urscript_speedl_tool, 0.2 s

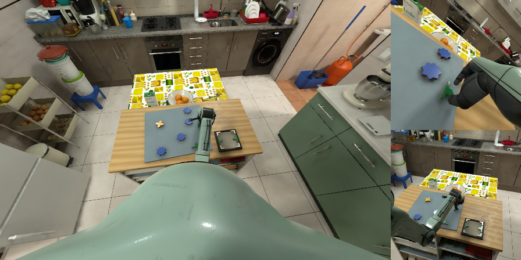R 39 792 593, 0 100 1, -8 -1 100, 19, tips 19 30 149, 20 82 150, 8 52 90, -13 49 79. Camera 847, 0 84 54, 100 0 0

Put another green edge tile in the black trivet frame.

speedl(in_tool([0.002, -0.008, 0.036, 0.00, 0.00, -0.02]), a=5)
rq_move(214)
set_thumb([0.000, 0.000, 0.000])
set_index([0.000, 0.000, 0.000])
set_middle([0.000, 0.000, 0.000])
set_ring([0.000, 0.000, 0.000])
